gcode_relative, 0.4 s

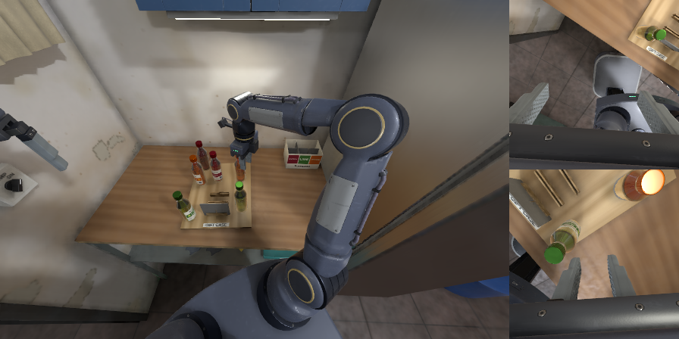R 461 -192 246, 0 0 -100, 61 -79 0, 32. L 404 269 474, 0 0 -100, 0 -100 0, 110. Base. Head -25 48. Camera 44 -33 706, 60 -28 -74, -42 -91 0

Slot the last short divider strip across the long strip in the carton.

T1 G91 G1 X-17.1 Y66.8 Z0.7 A-0.4 B0.1 C13.6 S32.3
T2 G91 G1 X0.0 Y0.5 Z-0.1
